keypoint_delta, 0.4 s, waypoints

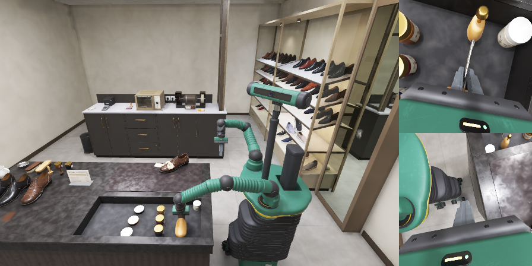R 176 862 1415, -1 94 -34, -100 0 2, 0. L -124 1139 1006, 1 95 30, 100 -1 -2, 13. Base. Camera 2045, 0 43 91, 100 0 0

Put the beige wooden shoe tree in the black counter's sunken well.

R500500500505500500496500500 L501502501486501499511501499
